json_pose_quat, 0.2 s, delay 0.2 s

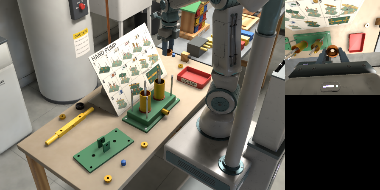R 408 -134 241, 0 0 -100, 4 -100 0, 40. Base. Camera -292 920 965, 49 -62 -61, -78 -63 0
{"arm": {"position": [0.408, -0.134, 0.241], "rotation": [0.001, 1.000, 0.019, 0.002], "gripper": 0.040}, "base": [0.000, 0.000, 0.000]}

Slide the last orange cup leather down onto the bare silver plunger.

{"arm": {"position": [0.384, -0.052, 0.245], "rotation": [0.000, 1.000, 0.019, 0.001], "gripper": 0.037}}
